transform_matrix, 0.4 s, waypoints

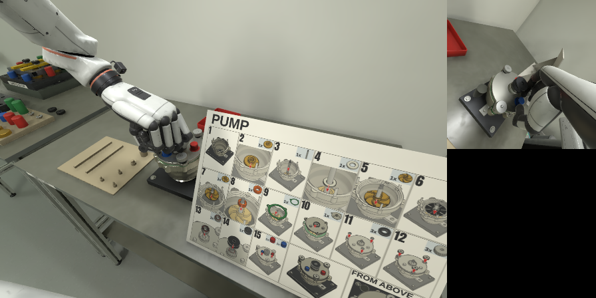R 502 21 981, -14 -6 -99, 3 -100 5, 11, tips 24 43 155, 25 90 157, 9 62 105, -14 57 94, -30 55 84. Camera 136 -216 1321, 76 17 -63, 18 -98 -5
matrix: 0.990 0.029 -0.140 0.502 0.021 -0.998 -0.057 0.021 -0.141 0.054 -0.988 0.981; gripper: 0.011; thumb: 0.024 0.043 0.155; index: 0.025 0.090 0.157; middle: 0.009 0.062 0.105; ring: -0.014 0.057 0.094; little: -0.030 0.055 0.084

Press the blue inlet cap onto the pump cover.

matrix: 0.990 0.028 -0.140 0.503 0.020 -0.998 -0.057 0.020 -0.141 0.053 -0.989 0.978; gripper: 0.005; thumb: 0.025 0.048 0.154; index: 0.025 0.088 0.156; middle: 0.009 0.062 0.103; ring: -0.014 0.057 0.091; little: -0.029 0.056 0.082
